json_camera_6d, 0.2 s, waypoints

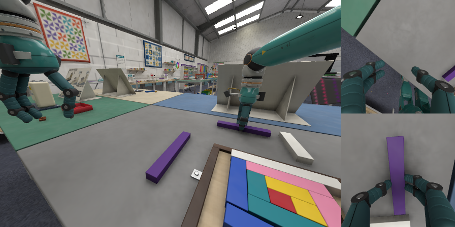R 282 44 451, 0 95 33, 53 -28 80, 25, tips 0 -22 145, 12 20 147, -12 20 147. L -280 -2 263, 0 94 34, 99 -5 14, 57, tips 0 38 145, 12 -36 147, -12 -37 147. Base. Camera 217, 0 -94 -33
{"right": {"position": [0.282, 0.044, 0.451], "rotation": [-0.847, -0.174, 0.503, 0.532, -0.276, 0.800], "gripper": 0.025, "thumb": [0.000, -0.022, 0.145], "index": [0.012, 0.020, 0.147], "middle": [-0.012, 0.020, 0.147]}, "left": {"position": [-0.280, -0.002, 0.263], "rotation": [-0.150, -0.331, 0.931, 0.989, -0.054, 0.140], "gripper": 0.057, "thumb": [0.000, 0.038, 0.145], "index": [0.012, -0.036, 0.147], "middle": [-0.012, -0.037, 0.147]}, "base": [0.000, 0.000, 0.000]}

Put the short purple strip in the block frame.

{"right": {"position": [0.281, 0.034, 0.445], "rotation": [-0.842, -0.177, 0.510, 0.540, -0.275, 0.796], "gripper": 0.010, "thumb": [0.000, -0.012, 0.142], "index": [0.012, 0.011, 0.145], "middle": [-0.012, 0.012, 0.145]}, "left": {"position": [-0.280, -0.002, 0.263], "rotation": [-0.150, -0.331, 0.931, 0.989, -0.054, 0.140], "gripper": 0.058, "thumb": [0.000, 0.038, 0.146], "index": [0.012, -0.037, 0.147], "middle": [-0.012, -0.037, 0.147]}, "base": [0.000, 0.000, 0.000]}
